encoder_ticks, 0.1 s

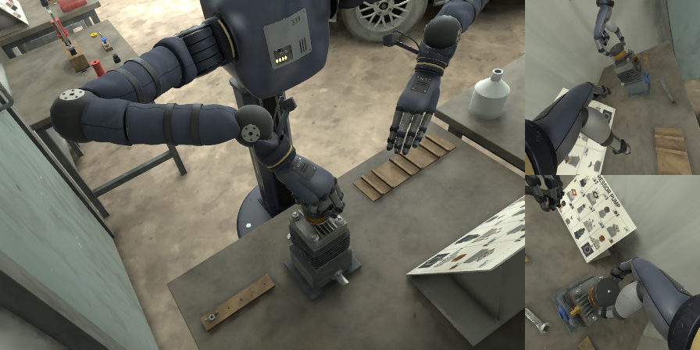R joints 116 62 -116 122 78 -49 35, 496 -201 260, 0 0 -100, 87 50 0, 52, tips 15 5 124, 24 73 125, 6 71 125, -10 43 56, -22 42 50. L joints 86 57 -88 126 84 -43 9, 440 75 248, 3 -19 -98, -47 87 -18, 96, tips 15 14 122, 21 -109 123, 4 -109 124, -13 -109 121, -28 -107 100. Torso joints 691. Base. Camera 896 -456 894, -63 25 -74, 52 84 -16
3372,2757,723,3434,2939,1487,2447,52,15,5,124,24,73,125,6,71,125,-10,43,56,-22,42,50,3024,2696,1052,3478,3002,1558,2156,96,15,14,122,21,-109,123,4,-109,124,-13,-109,121,-28,-107,100,691,0,0,2048

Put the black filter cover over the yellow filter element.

3368,2757,722,3434,2933,1490,2449,37,16,17,124,23,67,123,6,66,123,-10,44,55,-21,41,51,3024,2696,1052,3478,3001,1558,2156,96,15,15,122,21,-108,123,4,-109,124,-13,-110,121,-28,-107,99,691,0,0,2048
